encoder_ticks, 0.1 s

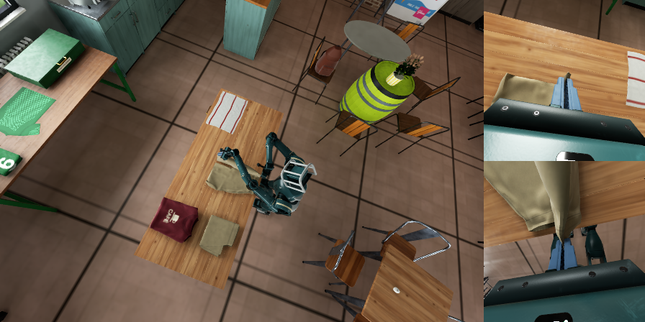R joints 99 24 -80 129 -78 90 -74, 274 -23 954, 2 10 -99, 1 -99 -10, 3. L joints 101 -10 -85 29 68 -72 42, 711 -19 1034, 61 1 -79, 1 -100 0, 4. Torso joints 305. Base. Camera 500 635 2724, 0 -37 -93, -92 -37 15
3169,2316,1142,3516,1161,3075,1211,3,3199,1932,1081,2381,2820,1224,2528,4,305,0,0,2048

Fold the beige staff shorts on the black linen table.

3169,2316,1143,3516,1161,3075,1212,2,3200,1932,1081,2382,2819,1224,2529,6,305,0,0,2048
